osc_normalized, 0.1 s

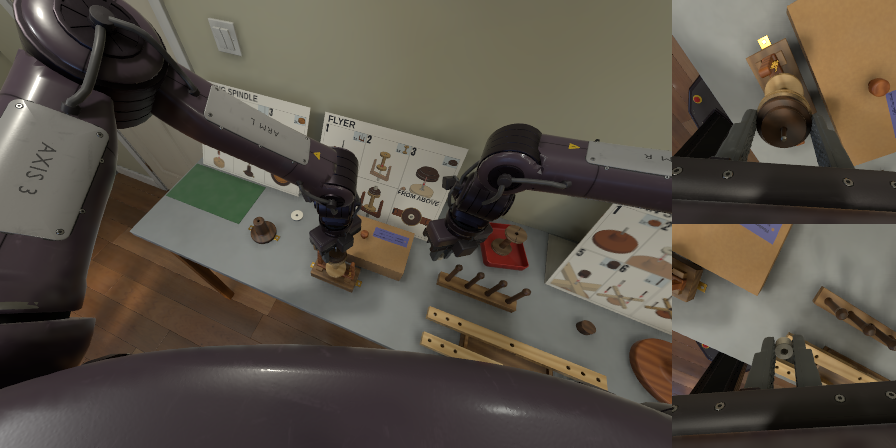R 398 -218 214, 0 0 -100, 25 -97 0, 17. L 422 19 157, 0 0 -100, 64 -77 0, 53. Base. Head 3 57. Camera 126 2 750, 54 3 -84, 5 -100 0

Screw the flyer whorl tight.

[0.000, 0.000, 0.000, 0.000, 0.000, 0.000, 1.00, 0.000, 0.000, 0.006, 0.010, 0.000, -0.184, -0.19, 0.000, 0.000, 0.000, 0.000, 0.000]
